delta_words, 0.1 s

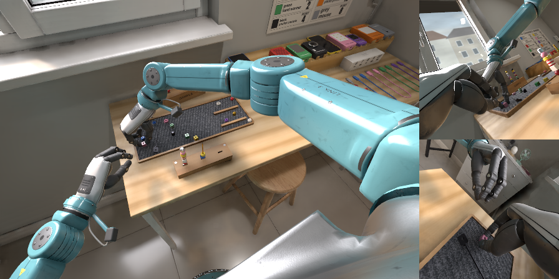R -207 503 367, 0 100 0, -89 0 -46, 1, tips 15 35 124, 16 58 125, 7 43 73. L -223 469 280, 32 59 74, 0 79 -62, 2, tips 15 -38 124, 21 -55 125, 4 -56 125. Base. Camera 524, 0 80 60, 100 0 0

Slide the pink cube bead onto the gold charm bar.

R right 0 close 1t501508498i501493498m500500497 L close 1t500500500i500500500m500500500 B500500500
